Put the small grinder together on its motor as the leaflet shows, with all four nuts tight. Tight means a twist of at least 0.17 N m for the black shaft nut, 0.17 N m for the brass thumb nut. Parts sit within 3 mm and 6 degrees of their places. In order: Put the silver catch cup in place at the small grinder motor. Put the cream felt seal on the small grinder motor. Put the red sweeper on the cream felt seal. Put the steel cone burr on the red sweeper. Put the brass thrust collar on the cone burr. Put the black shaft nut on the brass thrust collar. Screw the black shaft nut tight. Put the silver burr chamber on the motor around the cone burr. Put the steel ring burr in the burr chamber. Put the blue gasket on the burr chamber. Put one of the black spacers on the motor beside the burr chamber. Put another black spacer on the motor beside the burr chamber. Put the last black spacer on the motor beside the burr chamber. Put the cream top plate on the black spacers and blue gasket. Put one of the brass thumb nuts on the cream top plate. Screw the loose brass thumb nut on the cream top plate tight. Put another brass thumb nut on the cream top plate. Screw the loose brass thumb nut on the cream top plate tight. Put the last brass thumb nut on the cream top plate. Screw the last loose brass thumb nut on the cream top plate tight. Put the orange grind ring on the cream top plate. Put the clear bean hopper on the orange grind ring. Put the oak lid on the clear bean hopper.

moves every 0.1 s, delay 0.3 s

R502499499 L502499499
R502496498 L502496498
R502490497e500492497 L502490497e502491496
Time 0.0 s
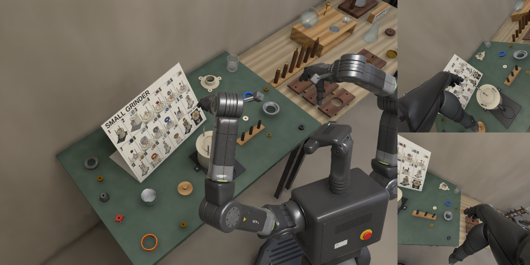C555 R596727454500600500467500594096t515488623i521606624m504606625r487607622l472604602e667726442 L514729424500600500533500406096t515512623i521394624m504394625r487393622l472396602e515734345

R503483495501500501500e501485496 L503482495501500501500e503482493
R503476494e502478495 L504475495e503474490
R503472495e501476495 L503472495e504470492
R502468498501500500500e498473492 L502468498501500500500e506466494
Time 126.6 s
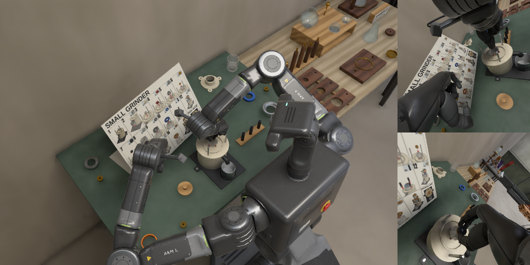C555 R511776439500600500558500582015t512531624i524560625m506562626r490543556l478542551e558707461 L466768408500600500492500400030t516484607i516422608m506456574r490460566l479461560e448751314

Rt499500500i500499500m500499500
Rt500499500i500501500m500501500
Rt500498500i499502500m500501500
R501499499500490500500t500498500m500502500e502494498
R501499500500474500500t500498500i500501499m500503500e511475493
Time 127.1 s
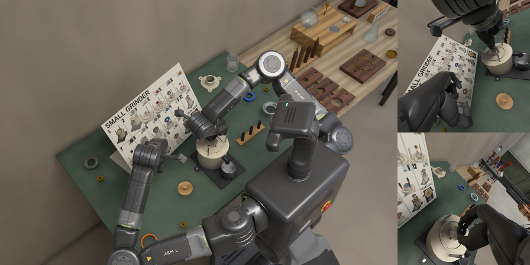C555 R512776439500600500558500581017t513531624i525561625m506563626r490543556l478542551e558707461 L467768408500600500492500400030t516484607i516422608m506456574r490460566l479461560e448751314

R502499500500460500500t501497500i500505499m500505499r500499504l500499503e518471496
R503498500500454500500t502497500i499505499r500499503
R502499500499453500500i499504500r500498507l501498506
R501499501499454501500r500499504l500499503e527503525
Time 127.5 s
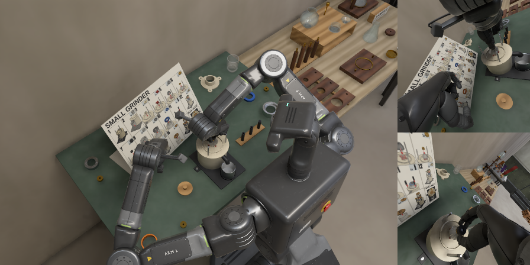C555 R512776439500600500552500585021t512528624i525564626m506565626r490543556l478542551e559704460 L467768408500600500492500400030t516484607i516422608m506456574r490460566l479461560e448751314

R502499500500463501500t501500500l500500503
R502499500501479501500i500499500m500499500r500500502l500500502
hold
R501499499r500500502
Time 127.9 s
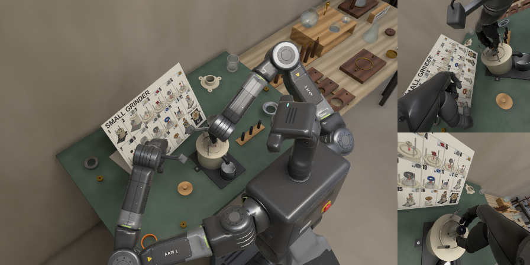C555 R512776439500600499486501599029t514525624i524569625m506569625r490541562l478540556e569700465 L467768408500600500492500400030t516484607i516422608m506456574r490460566l479461560e448751314

Rr500500502l500500501
Rt500502500i500499500m500498500l501499502
Rt500504500i500493500m500496500
R502499500499500500500i500492500m500496500r500500501
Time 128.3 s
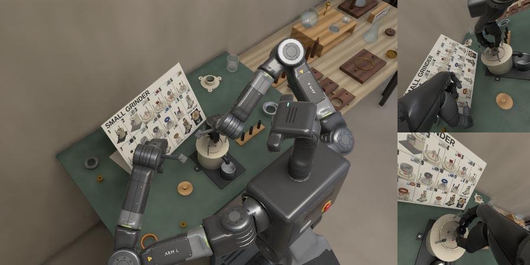C555 R512776439500600500468500595028t515525624i524568625m506568625r490541564l478540558e572700468 L467768408500600500492500400030t516484607i516422608m506456574r490460566l479461560e448751314

Rt500503500i500496500m500496500
R501499499t500503500i500502500m500496500
Rt500503500m500496500
Rt500499500i499498500m500499500
